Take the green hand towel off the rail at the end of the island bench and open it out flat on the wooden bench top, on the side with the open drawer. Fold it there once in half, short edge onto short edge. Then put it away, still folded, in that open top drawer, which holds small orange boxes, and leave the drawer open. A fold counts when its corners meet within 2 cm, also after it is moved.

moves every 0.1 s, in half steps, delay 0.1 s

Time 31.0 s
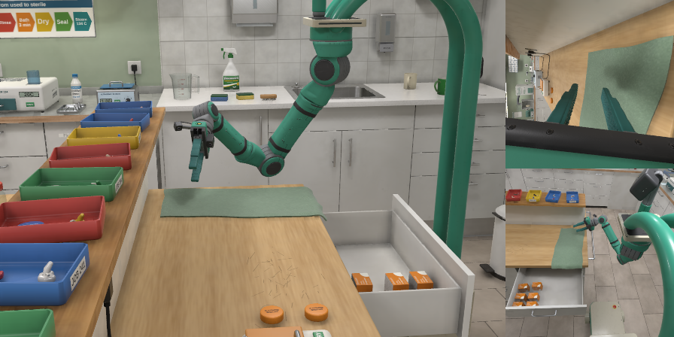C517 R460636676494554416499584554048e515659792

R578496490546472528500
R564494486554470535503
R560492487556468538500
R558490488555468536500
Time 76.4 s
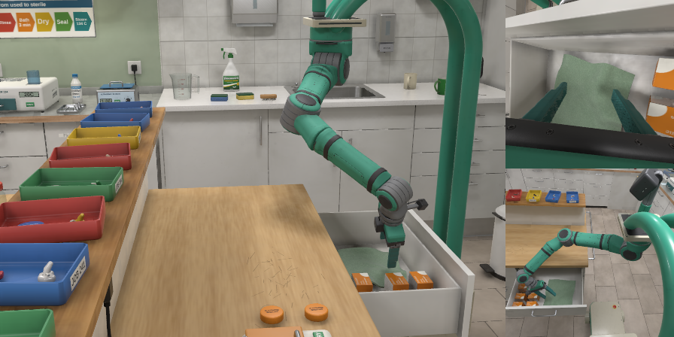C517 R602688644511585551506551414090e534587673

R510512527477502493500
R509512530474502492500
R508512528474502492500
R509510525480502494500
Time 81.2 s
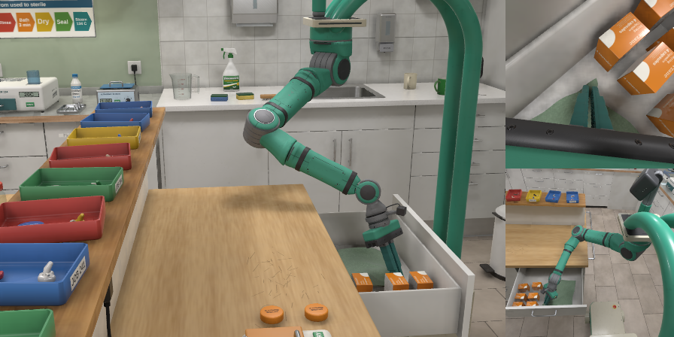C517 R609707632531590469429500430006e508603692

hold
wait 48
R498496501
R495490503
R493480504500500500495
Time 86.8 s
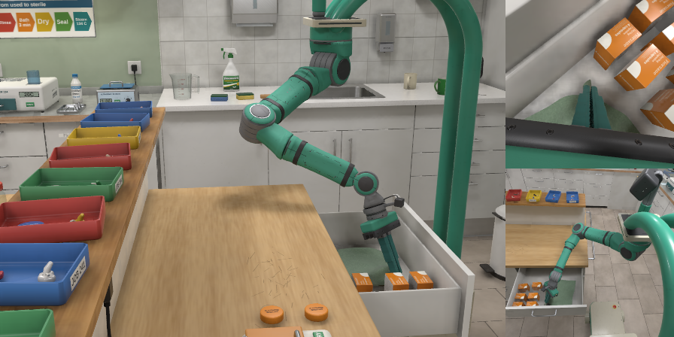C517 R606699635531590468429500430003e503598694

R478456525
R475458527
R471462532
R468466536
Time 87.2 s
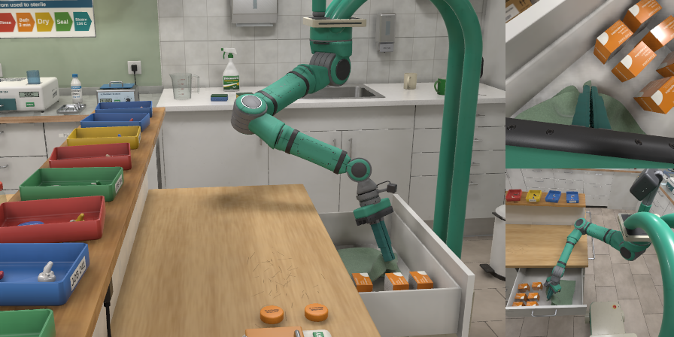C517 R601690641531590468429500430003e496591698

R468470536
R473476528
R482484520e482478513
R493492511
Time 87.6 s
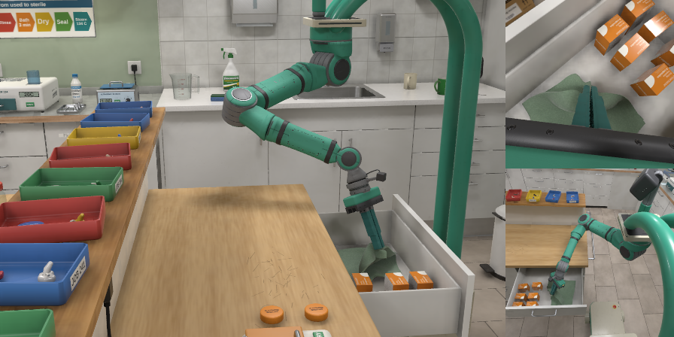C517 R595685647531590469429500430003e489587703

hold
hold
hold
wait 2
R505510492
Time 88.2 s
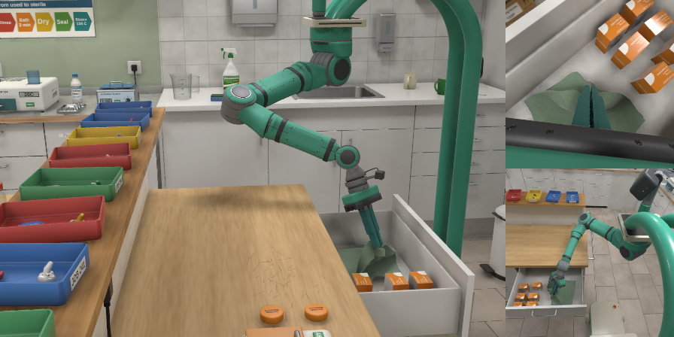C517 R595685647531590469429500430003e489586703

R512522485
R521534477
R526542474
R522548479
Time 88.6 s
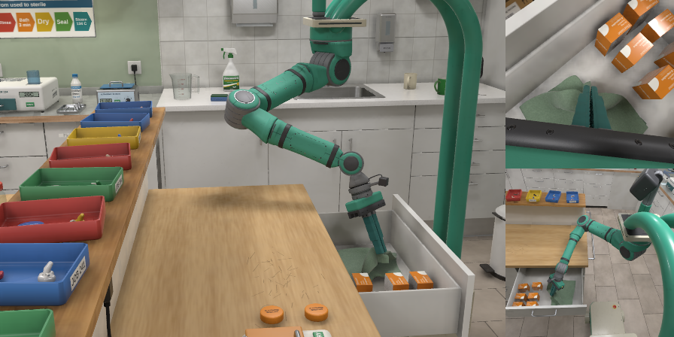C517 R599692643531590469429500430003e494592700

R515546486
R509544495e514530496
R503542501e510526501
R500536504e505524504
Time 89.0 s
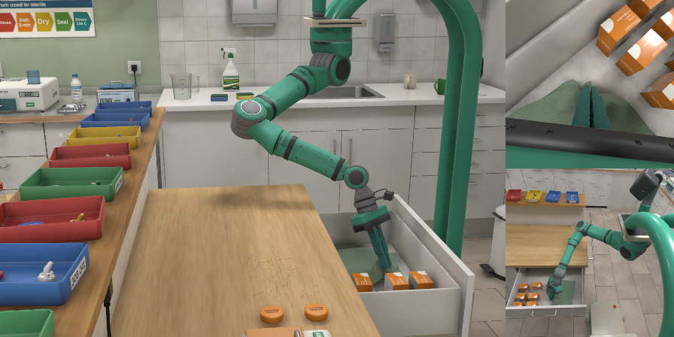C517 R601701641531590469429500430003e498599699

R499528503
R499518503
R500510500
R499506498
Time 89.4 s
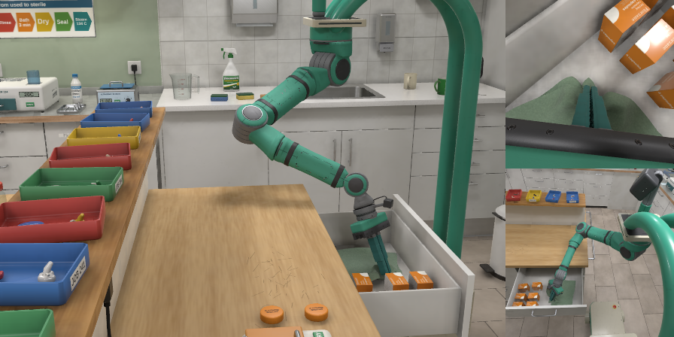C517 R601705642531590469429500430003e498602699

hold
hold
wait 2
R499502491
R497502480
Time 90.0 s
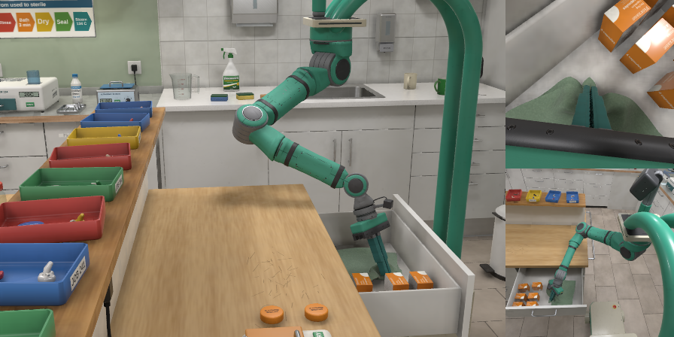C517 R601706642531590469429500430003e499602699

R495504468
R494504459
R493504455
R494504456e517486478
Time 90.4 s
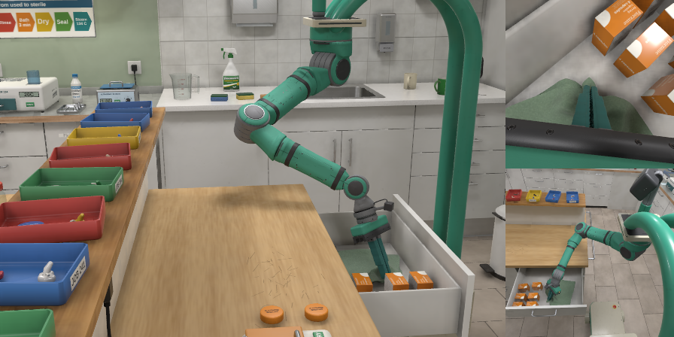C517 R601706635531590469429500430003e501600696

R494504464
R495502473
R496494486
R497484499
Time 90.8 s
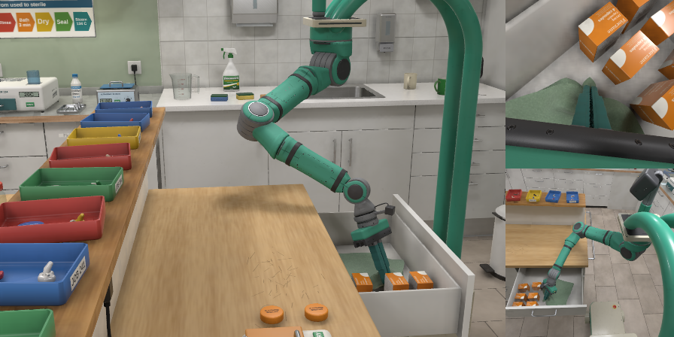C517 R600706628531590469429500430003e503597693

R498472513
R500464523
R499470536
R498484546
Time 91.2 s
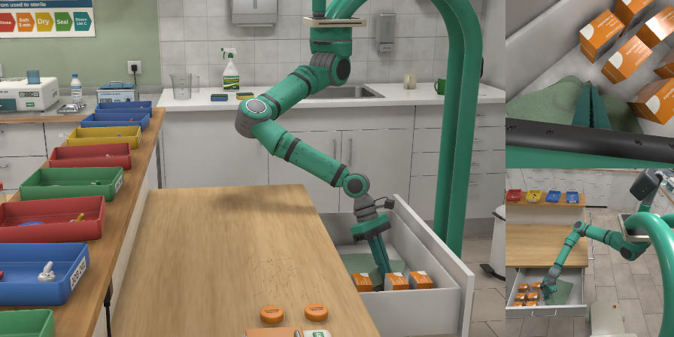C517 R599700632531590468429500430003e499595696

R498502543e484506517
R499516533
R499526522
R501530513
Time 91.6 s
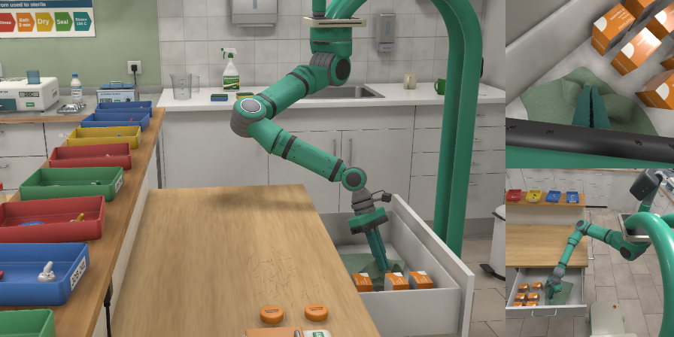C517 R599701640531590469429500430003e497598699

R500528504
R499522503
R498514501
R498512501
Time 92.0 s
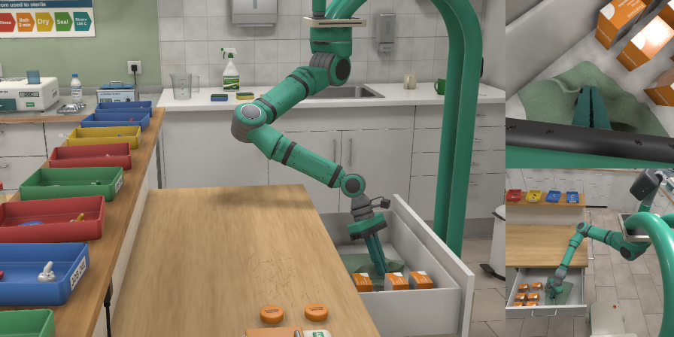C517 R599706641531590468429500430003e497601700

hold
hold
R497500502
R496492505501502502500
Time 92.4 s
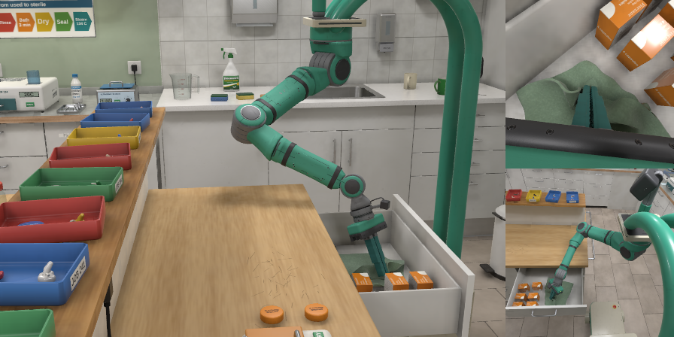C517 R599706641531590468429500430003e497601701

R494486509e495482496
R490482511e490478499
R486490516503500501500e486488508
R487502517e488502515
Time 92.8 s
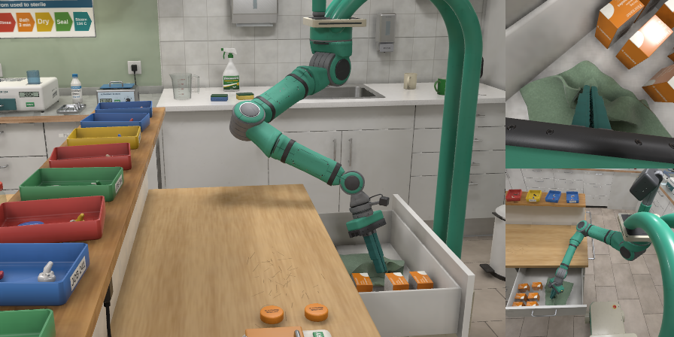C517 R597703643530590468428500430003e495598701

R491512512e495508510
R496518505e500512504
R498518501e504512502
R500514500e503510501
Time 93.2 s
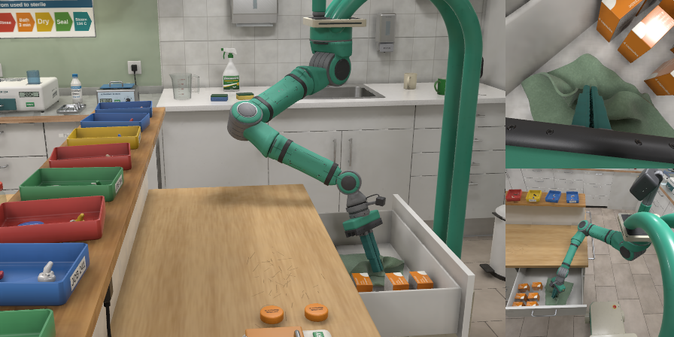C517 R596706645530590469428500430003e494600703

Re503506501
hold
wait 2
R495510510502500503500
R490510522505500504500
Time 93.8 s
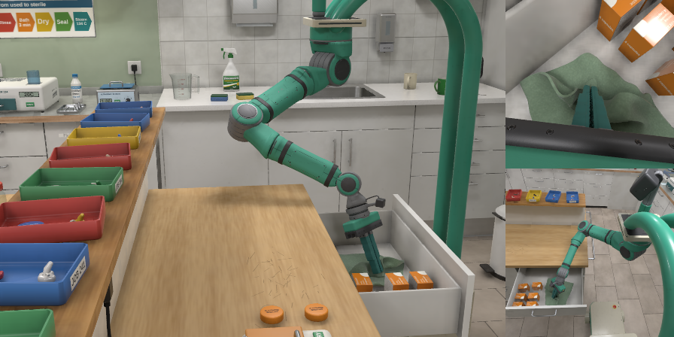C517 R596706645530590469429500430003e494600703

R485510537509500506500
R481510549511500510500e498486497
R479508553512500512500e500482493
R477508554513500513500e500482493
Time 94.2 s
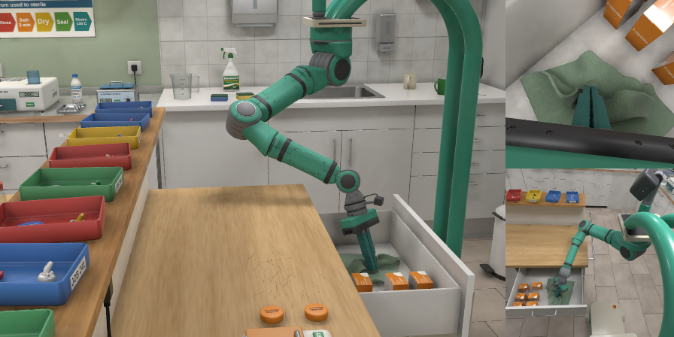C517 R592706654525593474429500430003e493598703

R475508555515500512500e500484493
R475508555515502512500e500484493
R476508552513502510500e500486493
R475508551512500512500
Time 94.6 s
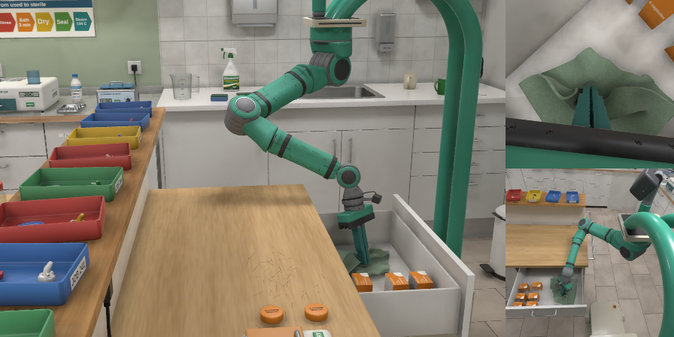C517 R588707664517597482428500430003e492594703

R477508542511500510500
R482508532510500508500
R490506518
R496506509
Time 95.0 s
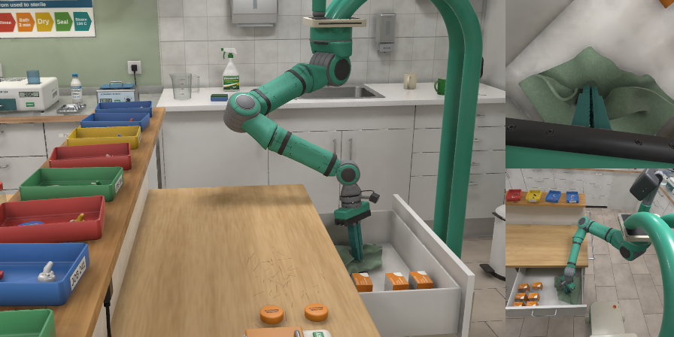C517 R584707671513598487428500430003e492592702

hold
hold
hold
R504506495500498500500
R509506488498494497500
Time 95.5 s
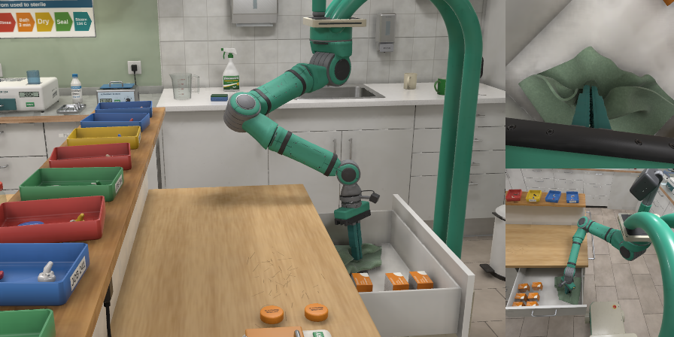C517 R584707671512598487429500430003e492592702

R518504475494492494500
R523504465492490491500
R527504460492488491500
R524504459492488491500
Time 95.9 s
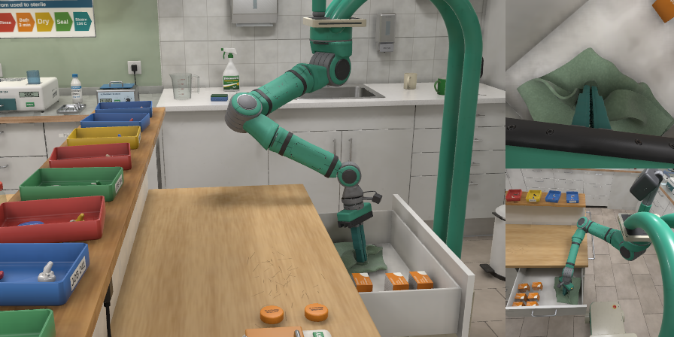C517 R589707665518597485434500425003e494592701

R524504459492488491500e508500490
R524504462491488489500e507500493
R520504467492490491500
R513504476494492494500
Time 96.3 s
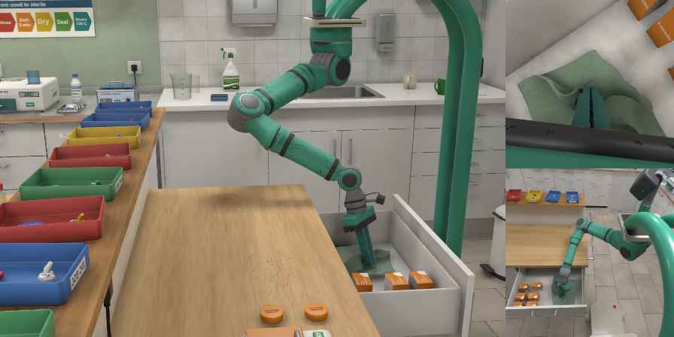C517 R593707657526595482440501420003e495592699

hold
R503504493
hold
hold
R503494493496500498500
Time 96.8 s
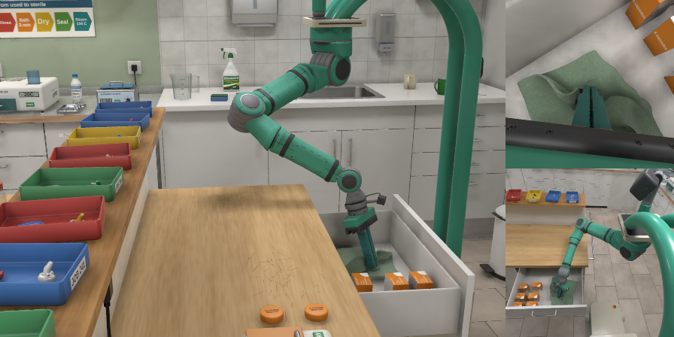C517 R594706656527594481441500419003e496592698

R504484488495502496500
R507472477493506493500
R511462465493508493500
R517466452493512493500
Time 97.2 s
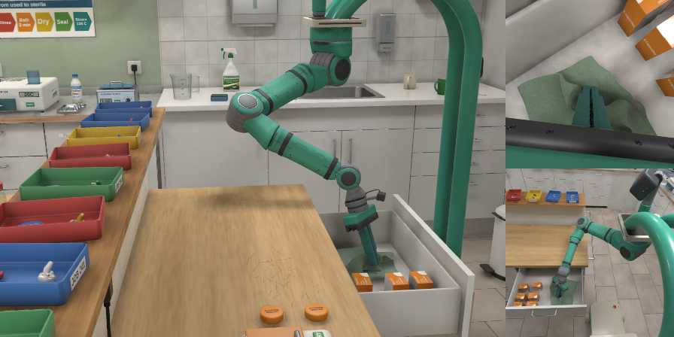C517 R595701651530592476438500421003e494592700

R522476440493514493500e513508490
R520494441494514494500
R519508446495512496500
R517520452496512498500
